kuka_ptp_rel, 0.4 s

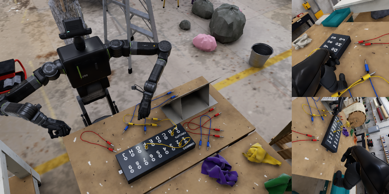R joints 60 74 -40 115 98 -69 -46, 435 -299 334, 41 -11 -91, 26 97 0, 17, tips 17 25 106, 17 69 107, 6 43 74, -10 40 66, -21 39 60. L joints 84 66 -102 116 83 -36 19, 404 180 158, -14 -21 -97, -80 59 -1, 16, tips 17 -25 106, 17 -69 108, 6 -44 74, -10 -40 66, -21 -39 60. Torso joints 380. Base. Camera 1174 -151 1365, -57 29 -77, 48 88 -3

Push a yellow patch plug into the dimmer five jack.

R: PTP_REL {A1 -0.22, A2 0.06, A3 -0.10, A4 0.05, A5 -0.09, A6 0.26, A7 -0.08}
R: GRIP(16.8)
L: PTP_REL {A1 -10.98, A2 -3.21, A3 -3.78, A4 -3.51, A5 6.54, A6 13.25, A7 -5.54}
SET_torso({t1 1.6})
